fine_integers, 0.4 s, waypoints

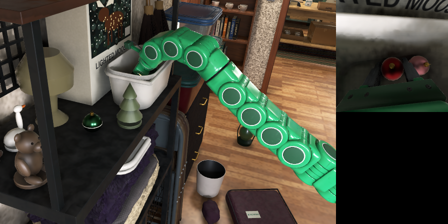R 942 -149 1240, 53 -27 -80, -1 -95 32, 56. Camera 522 829 1734, 23 -83 -50, -95 -31 7
94215,-14865,124024,27143,1175,7861,5625

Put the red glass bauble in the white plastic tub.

94185,-14848,123711,27192,1209,7805,5340
